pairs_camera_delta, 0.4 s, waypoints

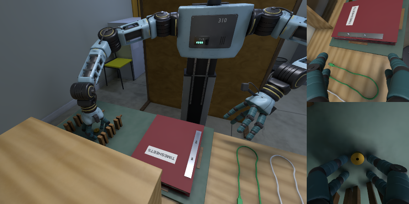R -258 139 685, 5 82 57, 70 -43 56, 35, tips 19 -26 130, 19 25 131, -19 25 131, -19 -26 131. L 298 82 522, -61 75 26, 14 -23 96, 112, tips 18 66 131, 19 -66 131, -19 -67 131, -19 66 131. Base. Camera 519, -5 -82 -57

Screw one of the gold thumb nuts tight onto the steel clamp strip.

R: position x=+0 y=+1 z=+0 rotation rx=-0.1 ry=+0.0 rz=+0.0 grip=-15 thumb thumb_x=+0 thumb_y=+8 thumb_z=-1 index index_x=+0 index_y=-11 index_z=-3 middle middle_x=+0 middle_y=-11 middle_z=-3 ring ring_x=+0 ring_y=+13 ring_z=-4 | L: position x=+0 y=+0 z=+0 rotation rx=-0.1 ry=+0.0 rz=+0.0 thumb thumb_x=+0 thumb_y=+0 thumb_z=+0 index index_x=+0 index_y=+0 index_z=+0 middle middle_x=+0 middle_y=+0 middle_z=+0 ring ring_x=+0 ring_y=+0 ring_z=+0 | base forward=+0 left=+0 turn_left=+0.0
